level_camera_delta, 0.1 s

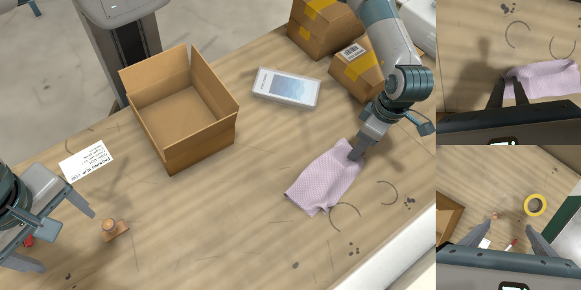R -267 568 136, 1 100 0, -57 1 -82, 100. L 363 794 414, -8 99 -9, -66 -12 -74, 24. Camera 809, -1 88 48, 100 1 0

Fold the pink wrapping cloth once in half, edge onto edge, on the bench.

R500500500 L499503498500500500499
